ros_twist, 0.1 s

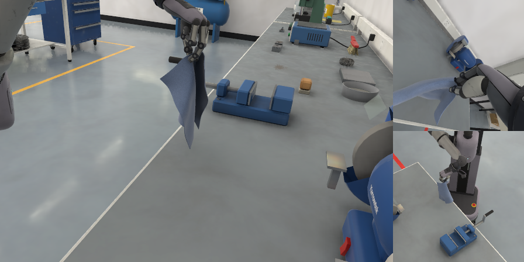R 468 -115 1032, -1 -15 -99, 48 -87 13, 0, tips 13 33 105, 21 40 105, 6 38 105, -9 36 47. Camera 161 -702 1197, 44 78 -45, 89 -45 8

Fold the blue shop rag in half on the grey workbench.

twist: {linear: {x: -0.007, y: 0.008, z: 0.008}, angular: {x: -0.49, y: -0.29, z: -0.38}}
gripper: {position: 0.000}
thumb: {thumb_x: 0.000, thumb_y: 0.000, thumb_z: 0.000}
index: {index_x: 0.000, index_y: 0.000, index_z: 0.000}
middle: {middle_x: 0.000, middle_y: 0.000, middle_z: 0.000}
ring: {ring_x: 0.000, ring_y: 0.000, ring_z: 0.000}
